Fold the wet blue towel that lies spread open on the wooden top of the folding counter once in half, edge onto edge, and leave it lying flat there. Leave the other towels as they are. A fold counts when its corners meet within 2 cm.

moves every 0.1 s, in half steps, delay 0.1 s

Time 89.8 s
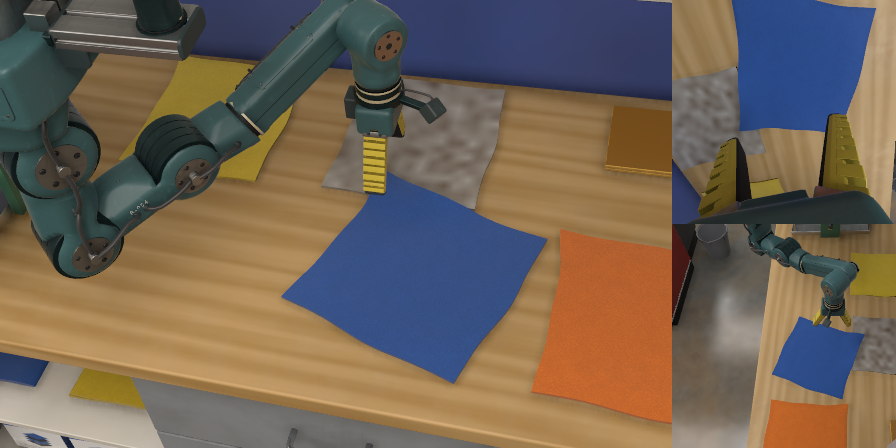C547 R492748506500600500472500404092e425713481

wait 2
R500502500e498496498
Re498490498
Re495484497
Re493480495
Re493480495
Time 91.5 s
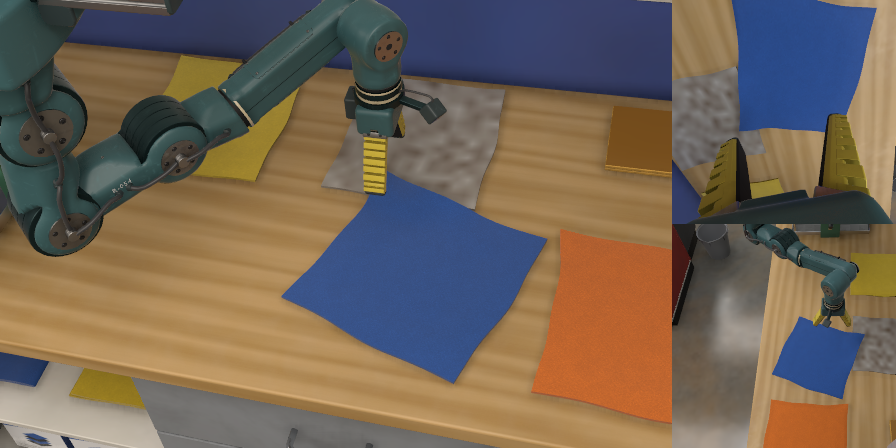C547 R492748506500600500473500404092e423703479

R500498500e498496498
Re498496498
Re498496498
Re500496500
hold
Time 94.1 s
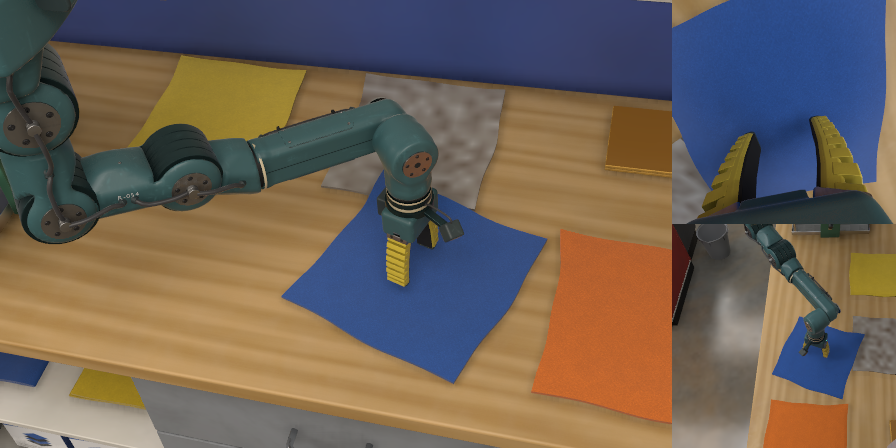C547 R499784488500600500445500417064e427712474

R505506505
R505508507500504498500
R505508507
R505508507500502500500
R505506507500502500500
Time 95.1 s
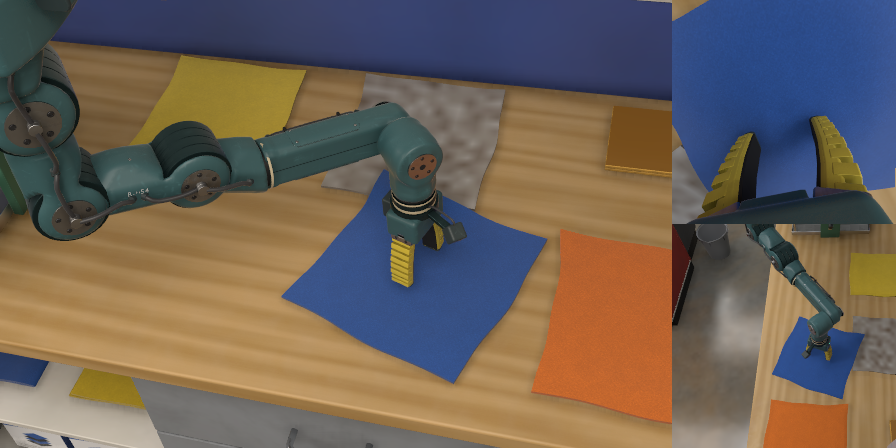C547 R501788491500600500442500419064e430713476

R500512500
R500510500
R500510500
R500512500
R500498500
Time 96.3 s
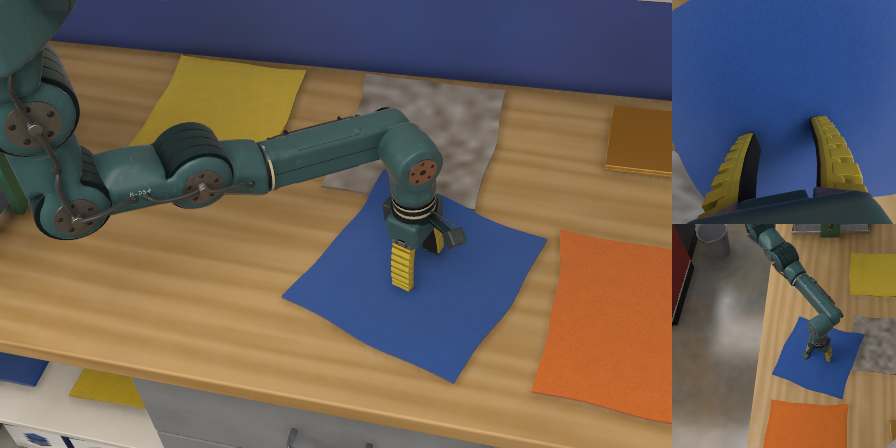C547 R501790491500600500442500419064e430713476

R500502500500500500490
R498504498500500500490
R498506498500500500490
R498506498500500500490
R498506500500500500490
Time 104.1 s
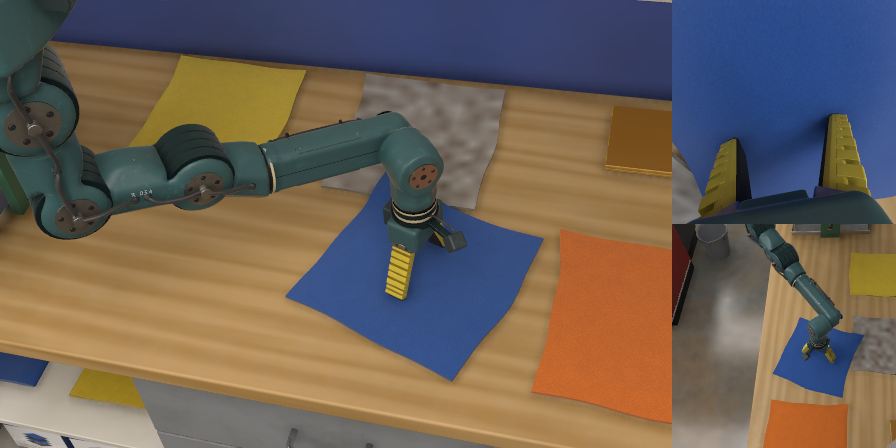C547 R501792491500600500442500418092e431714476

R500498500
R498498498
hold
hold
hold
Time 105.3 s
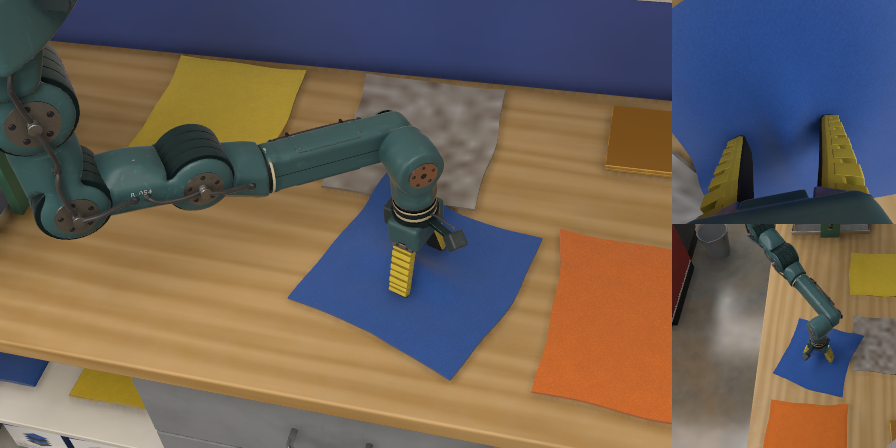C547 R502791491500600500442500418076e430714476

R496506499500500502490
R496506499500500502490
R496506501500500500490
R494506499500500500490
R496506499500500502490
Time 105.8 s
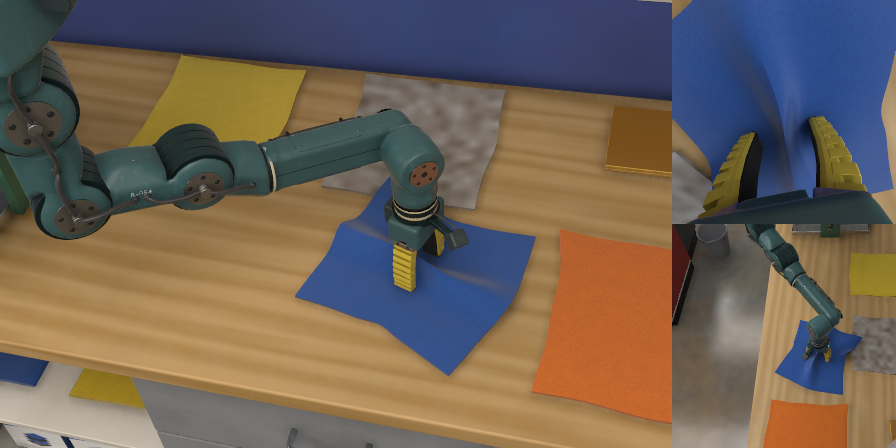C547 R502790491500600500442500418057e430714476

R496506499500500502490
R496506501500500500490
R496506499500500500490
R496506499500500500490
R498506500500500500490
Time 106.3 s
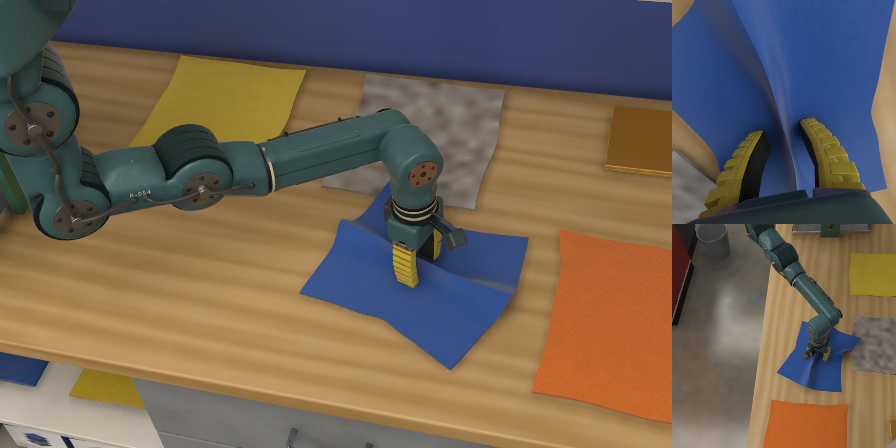C547 R501790490500600500442500418035e430714476

R498504500500500502490
R498504500500500502490
R498504498500500500490
R498504500500500500490
R498504500500500500491
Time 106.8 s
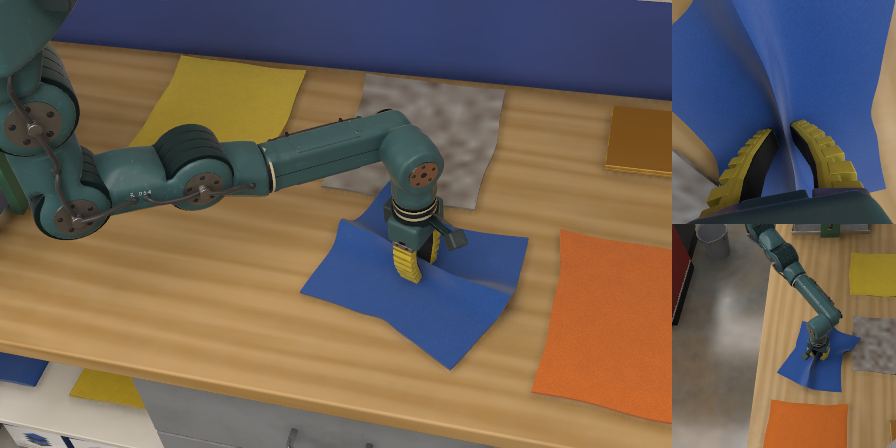C547 R501791490500600500442500418015e430714476

R498504500500500500494
R498504500
hold
R498504500
R498506500
hold
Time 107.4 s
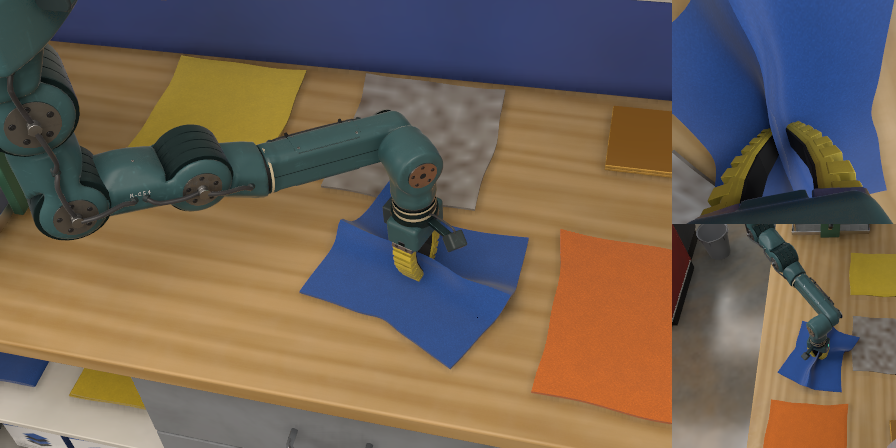C547 R501791490500600500442500418006e430714476

hold
R498504500
hold
hold
hold
R498506500
hold
hold
hold
R498504500
hold
hold
hold
R498506500
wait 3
R498504500
hold
hold
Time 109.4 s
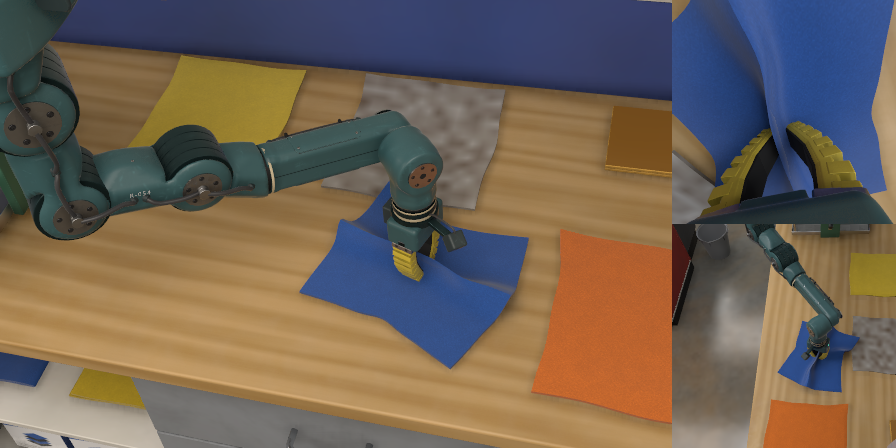C547 R501791490500600500442500418006e430714476

hold
hold
R498506500
hold
hold
R498504500
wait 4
R498500500498500502500
R495472497493500505500
R493440491485502510490
R489418481482502513500
R484410474482500513500
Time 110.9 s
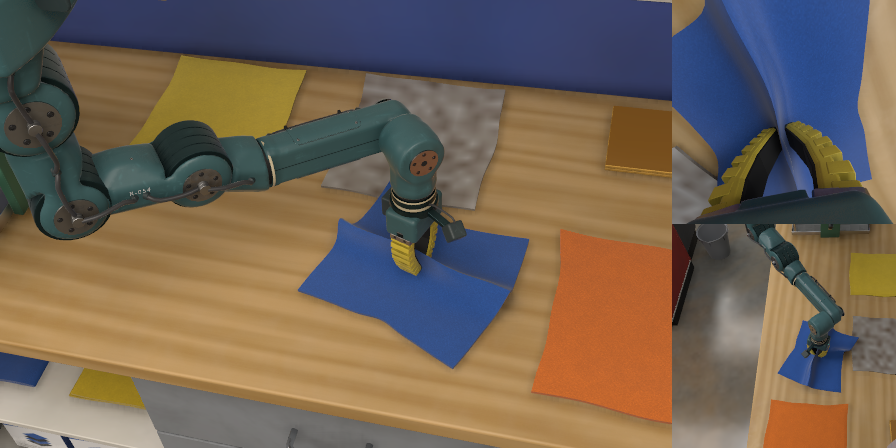C547 R500782489495600493442492419005e431710477

R477412467487500510500
R477410467
R486406476500500500500
R499404496504500497500
R515420520508500497500
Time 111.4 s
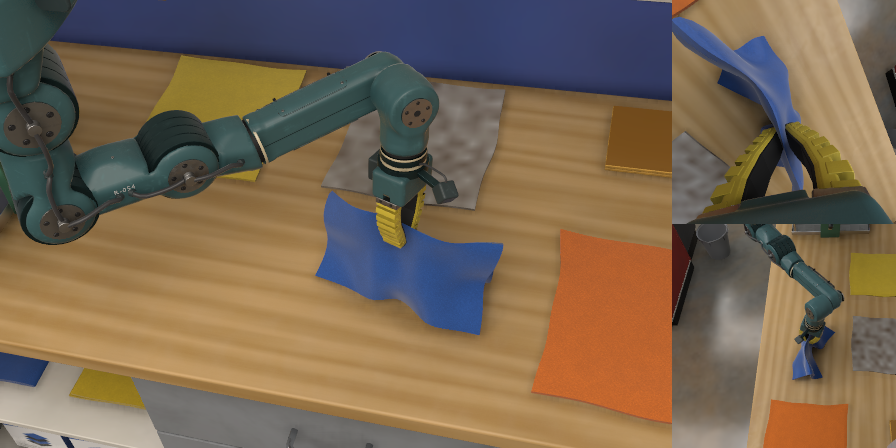C547 R495757482492599488443485419002e427704474

R529442540509500494500
R544464562509500494500
R557480580509500493500
R560490584509502493500
R555500578507502495500
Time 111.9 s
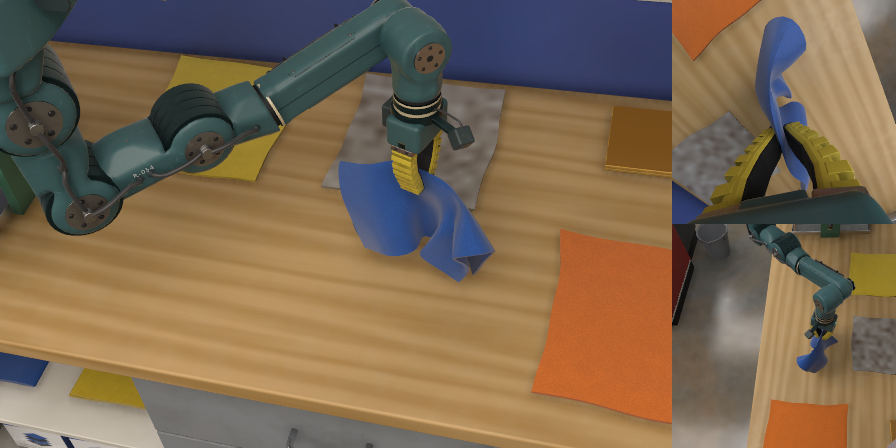C547 R506746498497600496442495419002e438697482

R547506564505500495500
R536508549505500495500
R519506527
hold
hold
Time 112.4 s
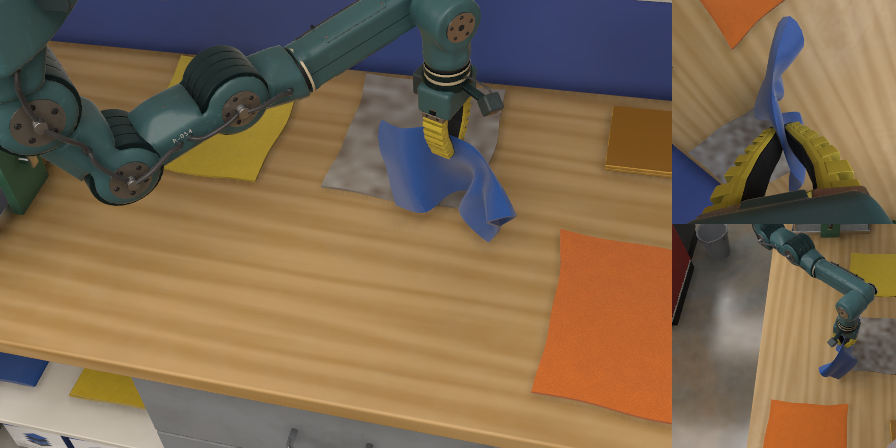C547 R515747511499600499442499419002e444693489

hold
R502500500
hold
hold
hold
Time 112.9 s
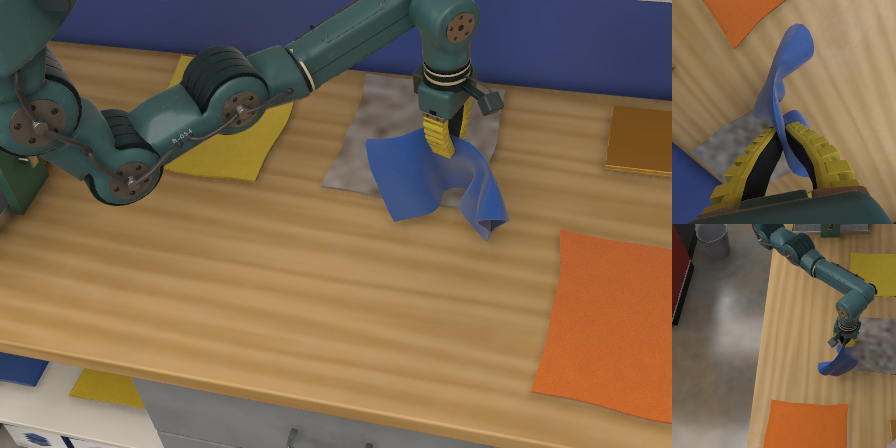C547 R516747511500600500442500419002e444694488

hold
hold
hold
hold
hold
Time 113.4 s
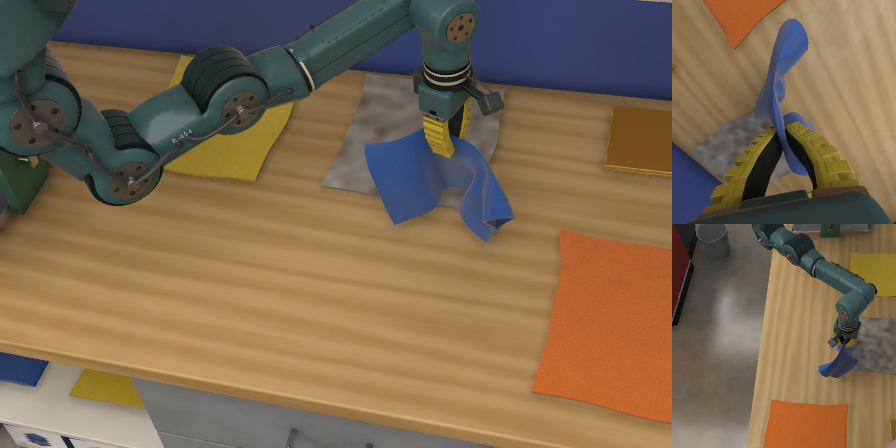C547 R516747511500600500442500419002e444694488

hold
hold
hold
hold
hold
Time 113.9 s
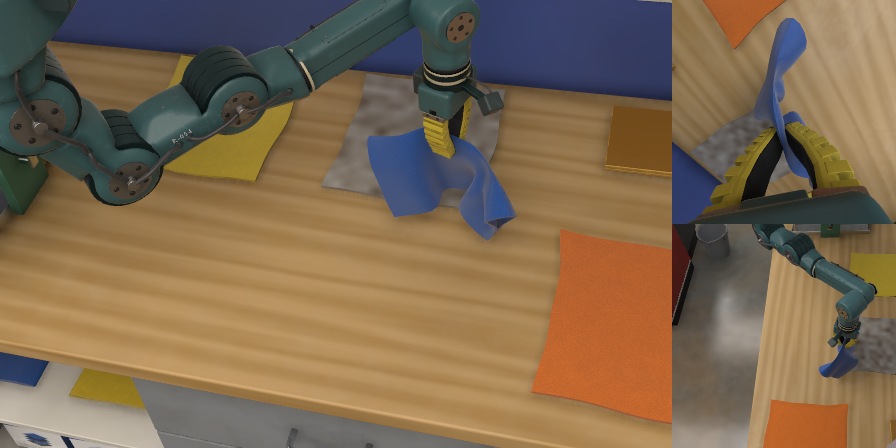C547 R516747511500600500442500419002e444694488

hold
hold
hold
hold
hold
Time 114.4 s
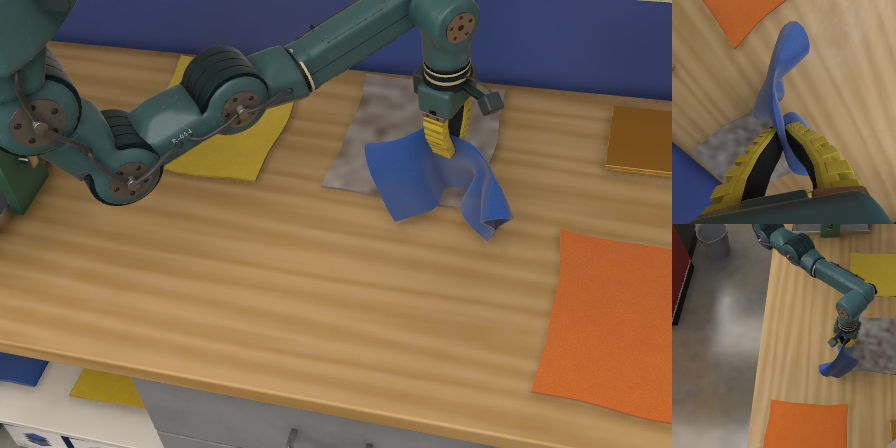C547 R516747511500600500442500419002e444694488

hold
hold
hold
hold
hold
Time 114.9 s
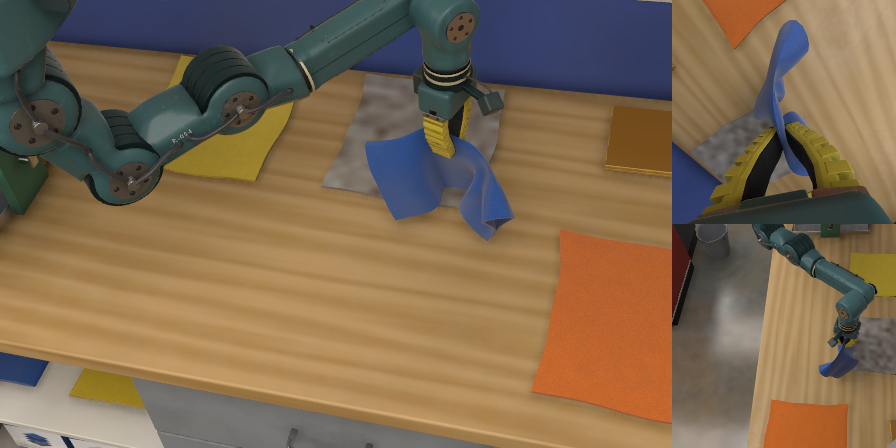C547 R516747511500600500442500419002e444694488

hold
hold
hold
hold
hold
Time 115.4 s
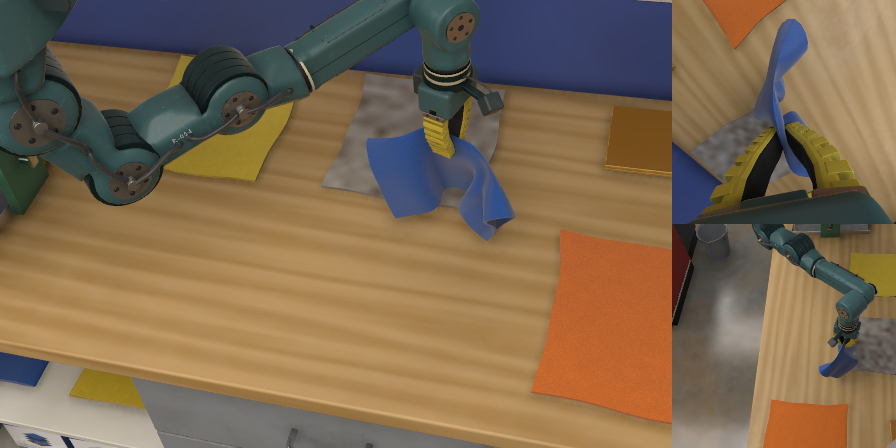C547 R516747511500600500442500419002e444694488

hold
hold
hold
hold
hold
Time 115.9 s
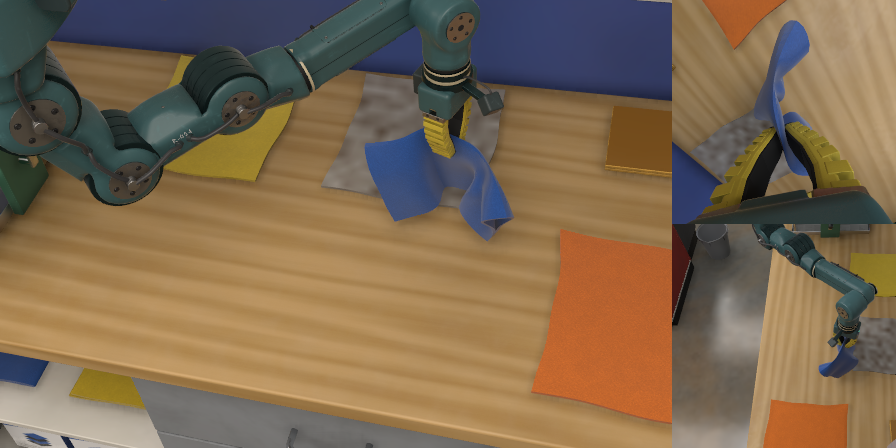C547 R516747511500600500442500419002e444694488

R500500500500472500500
R500500500500440500500
R500500500500416500500
R500500500500400500500
R500500500500394500500
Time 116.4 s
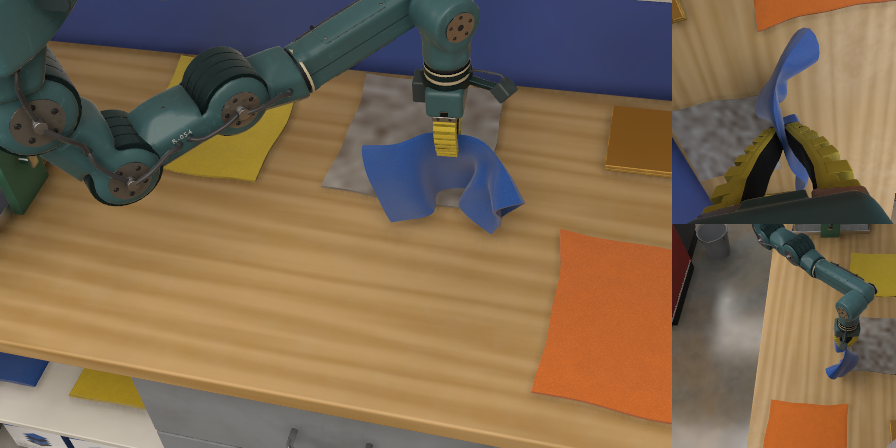C547 R516747511500600500498500400002e444694488

R500500500500394500500
R500500500500394500500
R500500500500394500500
R500500500498394500500
R500500500498392500500
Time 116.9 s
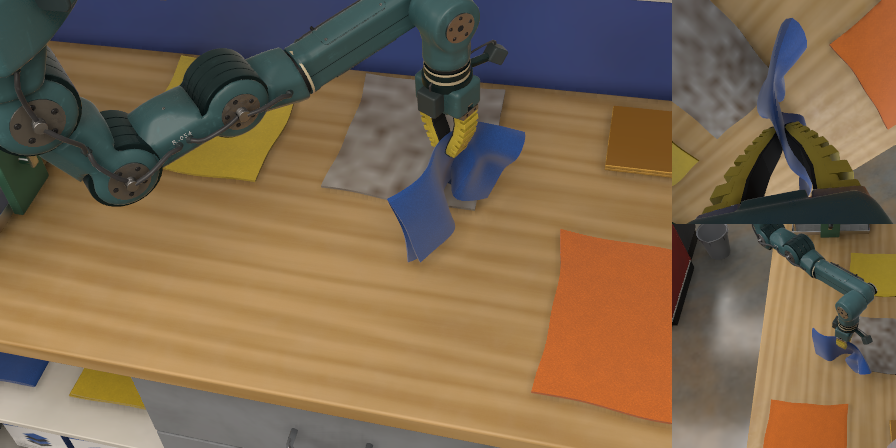C547 R516747511500600500584500446002e444695488

R500498500500392500500
R500498500500394500500
R500500500500394500500
R500500500500396500500
R500500500500408500500
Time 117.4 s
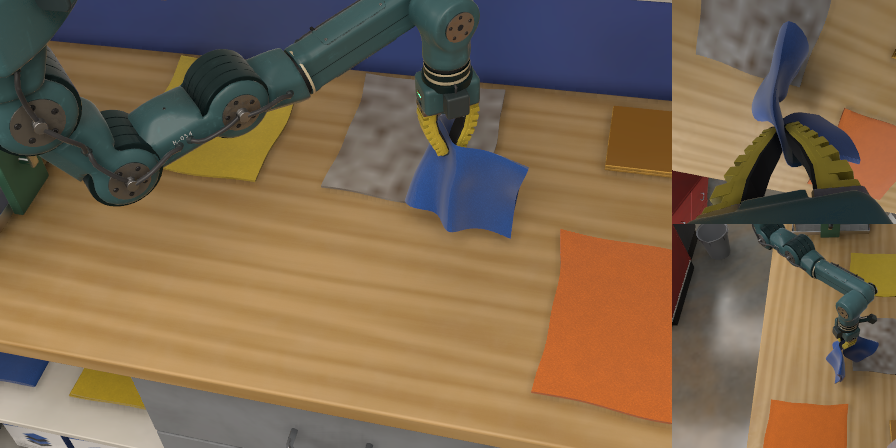C547 R516747511500600500590500543002e444695488

R500500500500422500500
R500500500500440500500
R500500500500458500500
R500500500500478500500
hold
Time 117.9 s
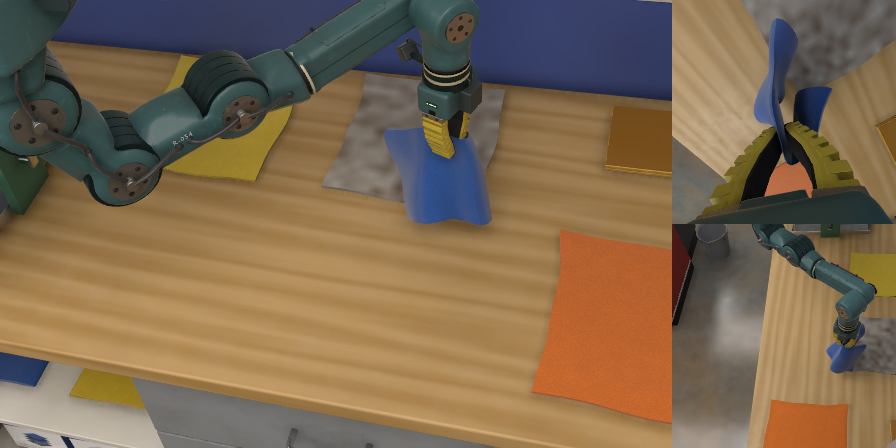C547 R515747511500600500558500581002e444695488

hold
hold
hold
hold
hold
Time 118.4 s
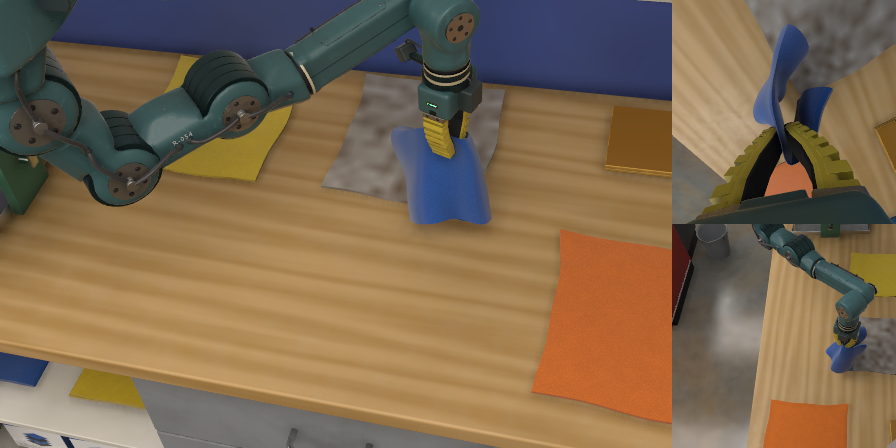C547 R516747511500600500558500581002e444695488

hold
hold
hold
hold
hold
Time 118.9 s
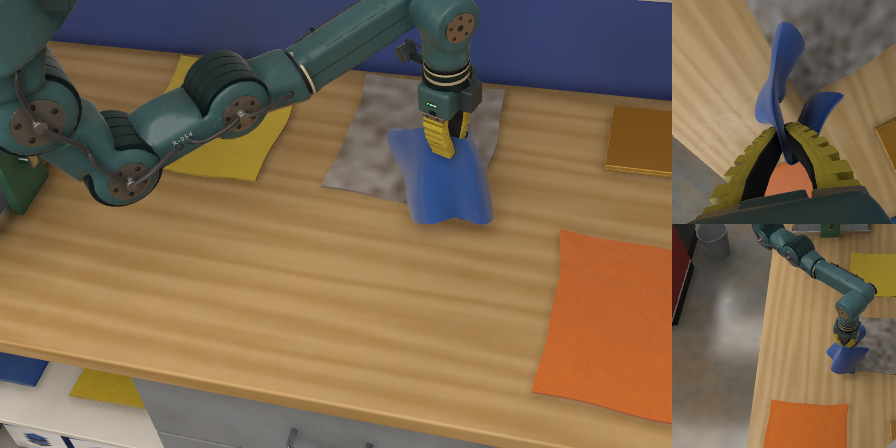C547 R516747511500600500558500581002e444695488

hold
hold
hold
hold
hold
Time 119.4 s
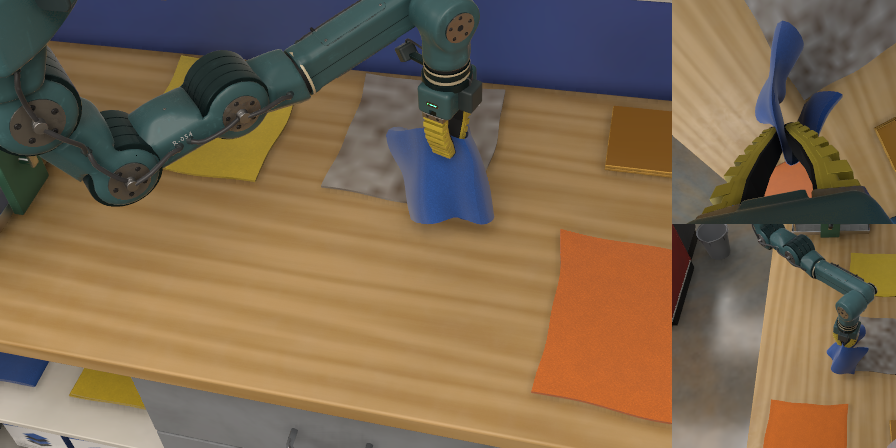C547 R516747511500600500558500581002e444695488

hold
hold
hold
hold
hold
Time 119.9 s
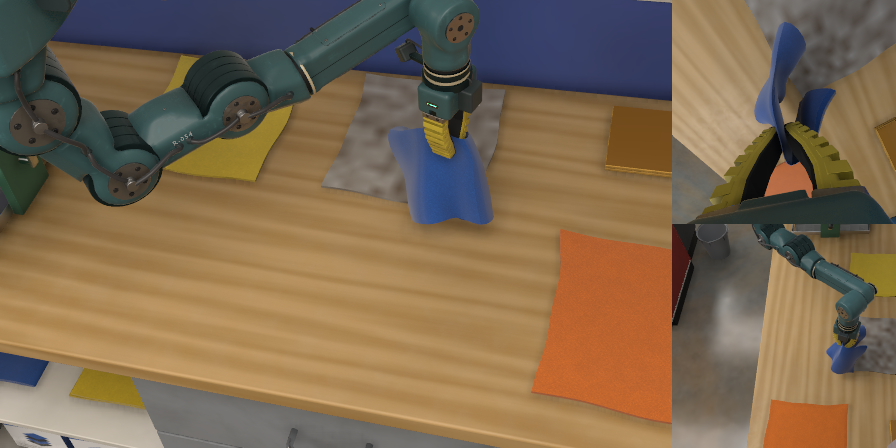C547 R516747511500600500558500581002e444695488

hold
hold
hold
hold
hold
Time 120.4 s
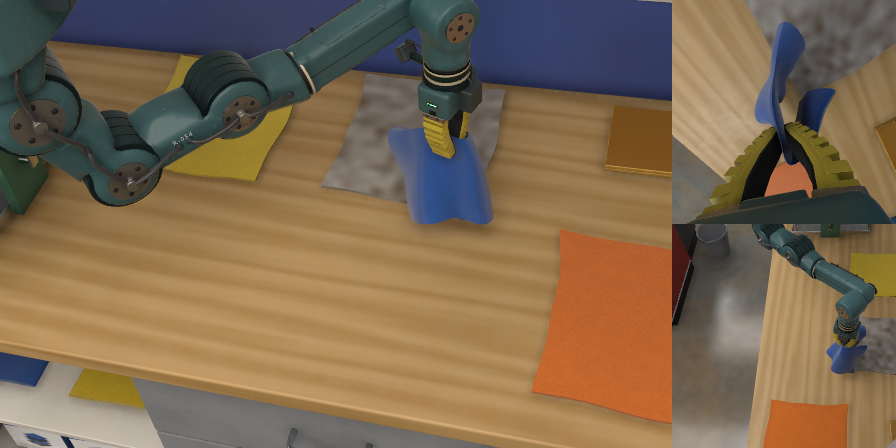C547 R516747511500600500558500581002e444695488

hold
hold
hold
hold
hold
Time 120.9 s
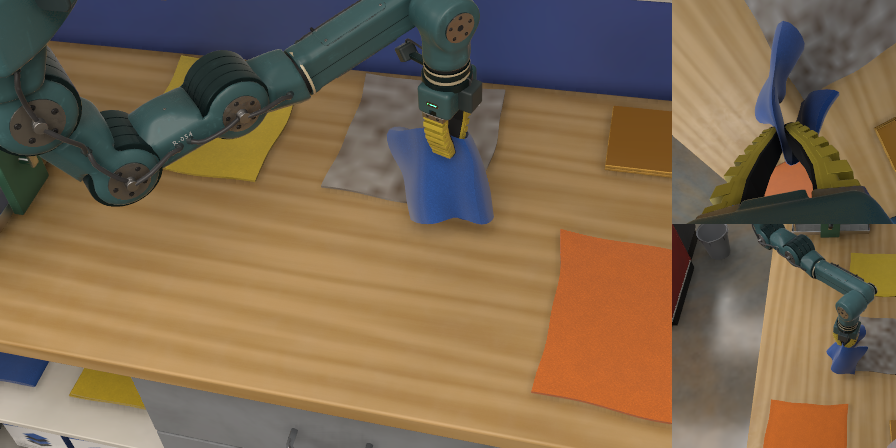C547 R516747511500600500558500581002e444695488

hold
hold
hold
hold
hold
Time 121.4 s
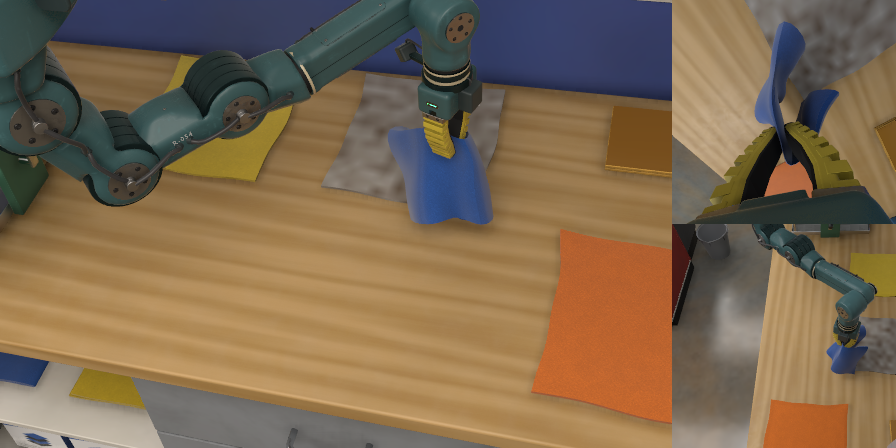C547 R516747511500600500558500581002e444695488

R500498500511500502500
R500496500519500505500
R502496498524502508500
R500496500526502510500
R500496500528502510500
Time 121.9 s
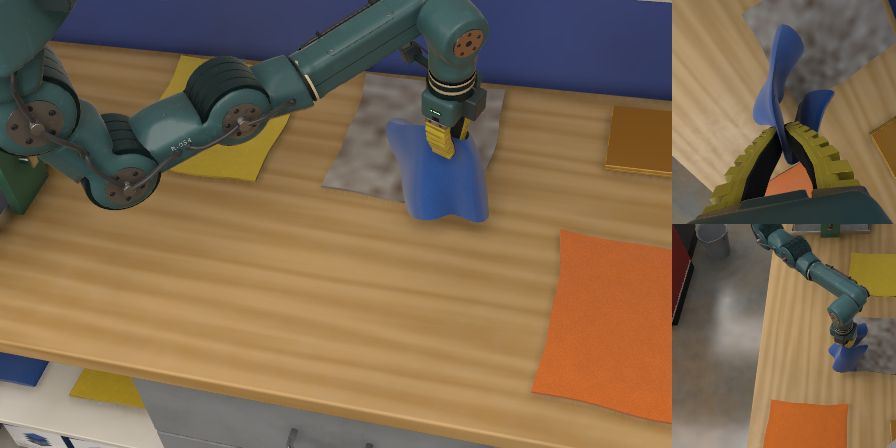C547 R516746511495598517560490580002e446695484

R500496500528502508500
R502496500523502506500
R500498500517502505500
R500498500509500505500
hold
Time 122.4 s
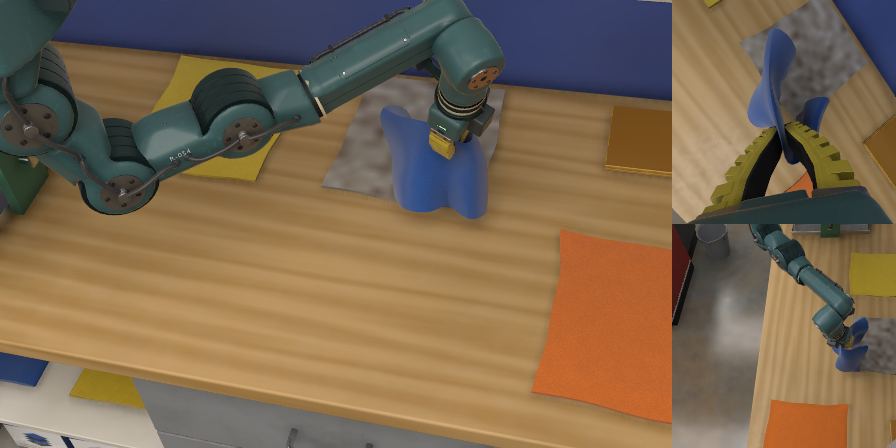C547 R516746511489593534562479576002e447695479

R500500500
hold
hold
hold
hold
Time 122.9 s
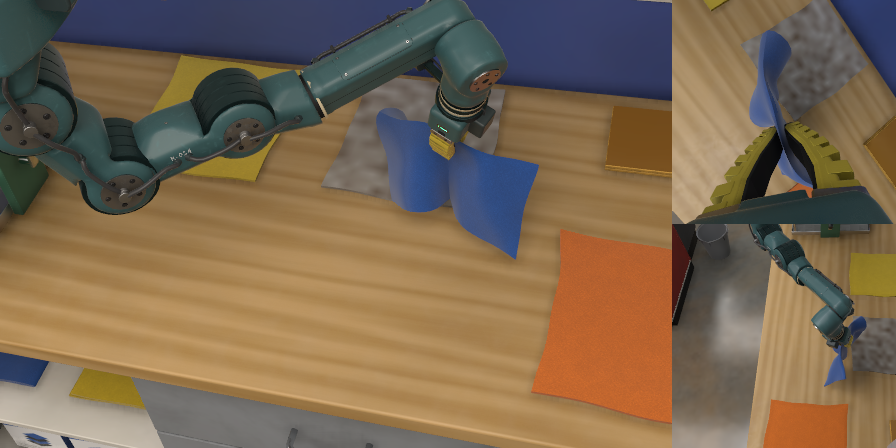C547 R516746511489593535562479576002e447695479

hold
hold
hold
hold
hold
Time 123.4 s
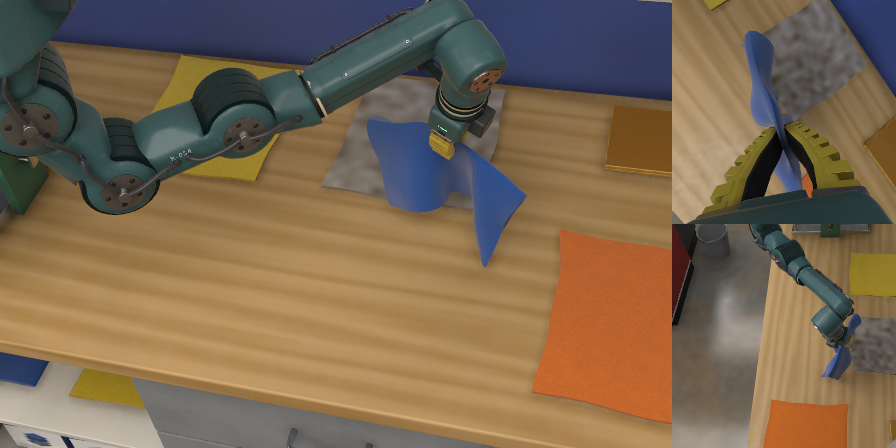C547 R516746511489593534562479576002e447695479

hold
hold
hold
hold
hold
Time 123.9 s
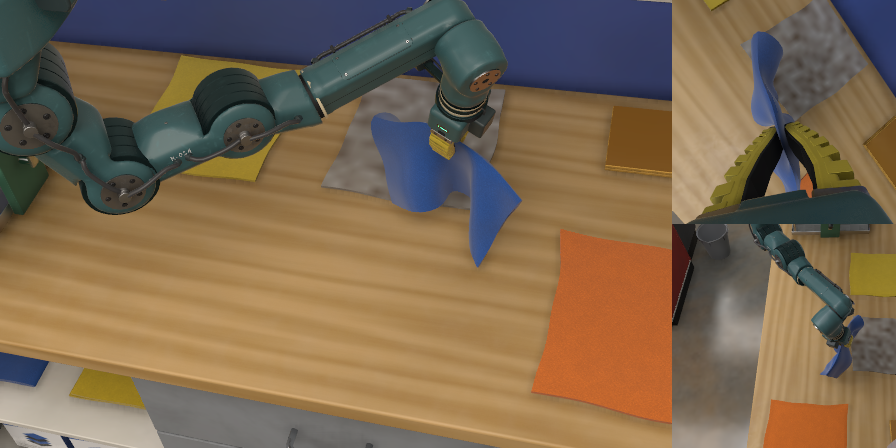C547 R516746511489593534562479576002e447695479

hold
hold
hold
hold
hold
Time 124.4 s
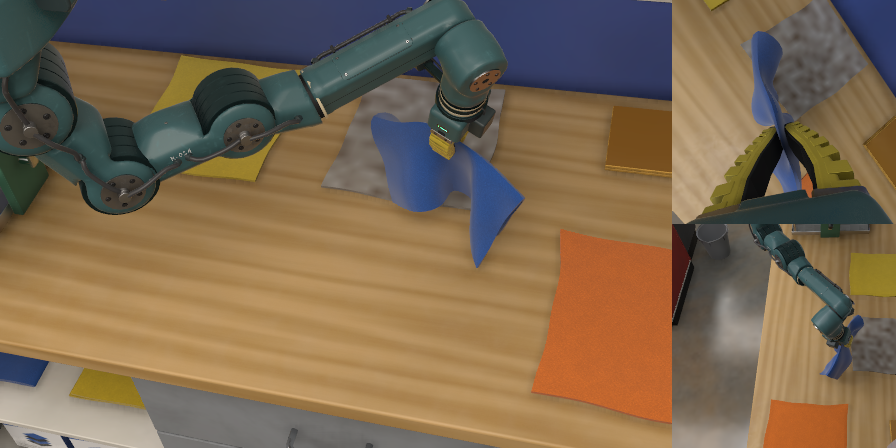C547 R516746511489593534562479576002e447695479

hold
hold
hold
hold
hold
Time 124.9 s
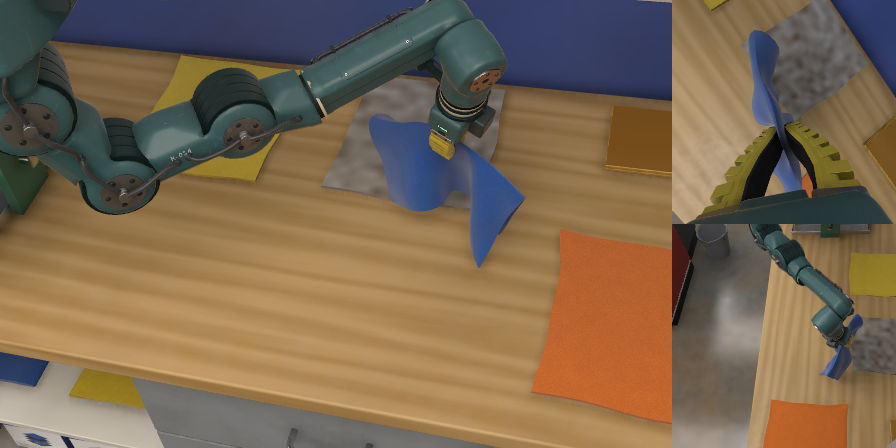C547 R516746511489593534562479576002e447695479

hold
hold
hold
hold
hold
hold
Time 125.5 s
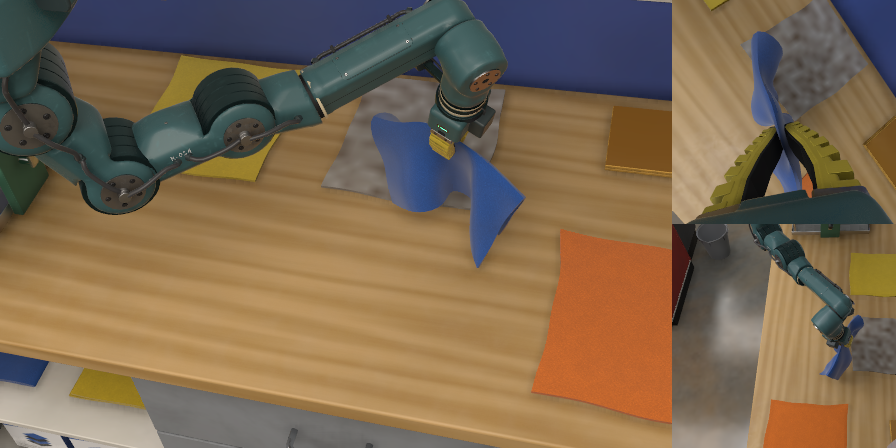C547 R516746511489593534562479576002e447695479

hold
hold
hold
R500500500493500497500
R500500500485498494500
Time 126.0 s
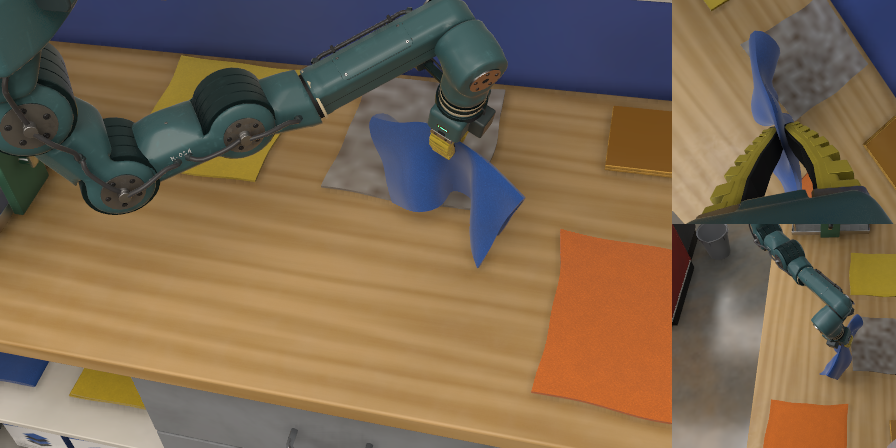C547 R516746510490594533562480576002e447695480

R500502500481496493500
R500502498481498493500
R500502500481498495500
R500502500483498495500
R500500500489498496500
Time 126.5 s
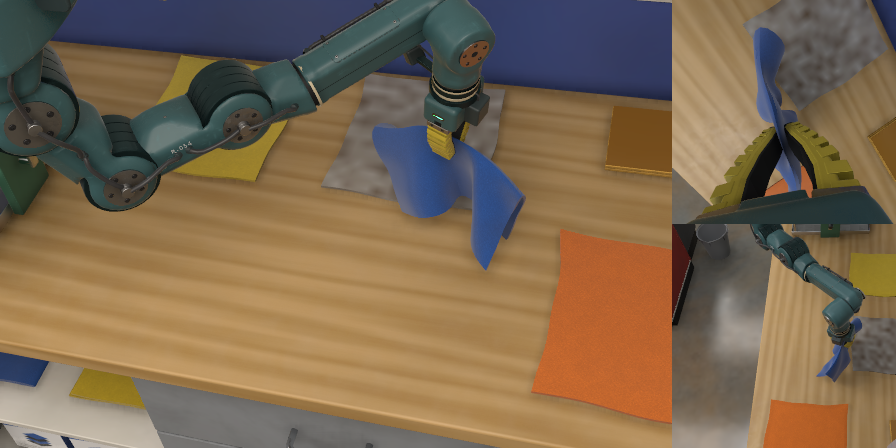C547 R516746511495599516559490580002e446695484

hold
hold
hold
hold
hold
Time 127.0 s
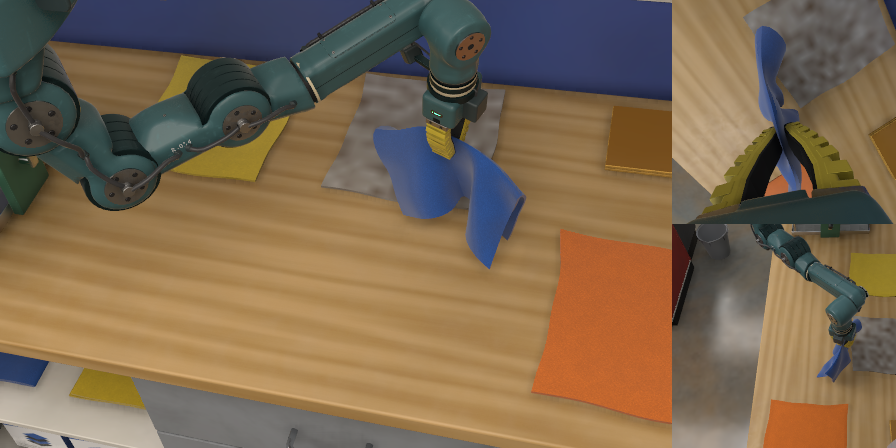C547 R515746510495599514559492580002e445695485

hold
hold
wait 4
R491526493493498497500
R479550485489498494500
R465554469494500489500
